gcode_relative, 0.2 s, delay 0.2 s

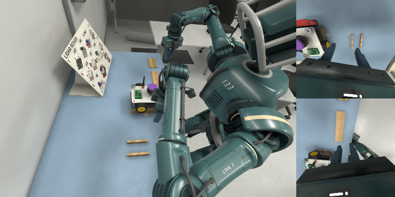R 323 -288 201, 0 0 -100, -81 -59 0, 24. L 339 130 204, 8 -1 -100, 5 100 -1, 61. Base. Camera 382 477 675, 1 -66 -75, -98 -15 12

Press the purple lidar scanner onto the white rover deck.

T2 G91 G1 X-5.7 Y22.5 Z-1.0 A0.0 B1.1 C2.4 S61.0
